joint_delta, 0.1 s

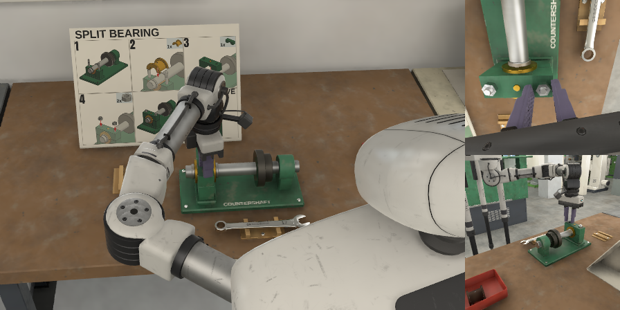R joints -47 95 87 91 -95 -93 51, 795 12 998, 0 0 -100, -100 9 0, 26. Torso joints 688. Camera -80 343 1908, 67 -30 -68, -39 -92 3

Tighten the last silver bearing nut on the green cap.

R499504507502496507209500 T501
